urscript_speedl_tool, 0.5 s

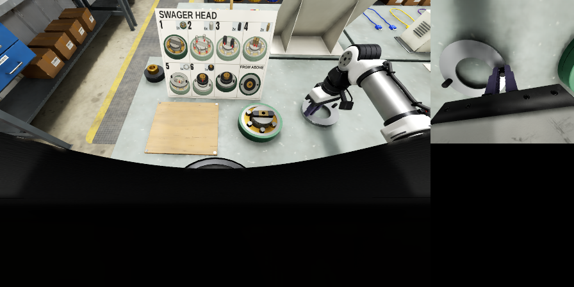R 386 465 380, 0 100 0, -95 0 -31, 12. Base. Head 0 63. Camera 485, 0 89 45, 100 0 0

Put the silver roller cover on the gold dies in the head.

speedl(in_tool([0.000, 0.001, -0.049, 0.00, 0.00, 0.00]), a=5)
rq_move(255)
set_base([0.000, 0.000, 0.000])
set_head([0.00, 0.00])
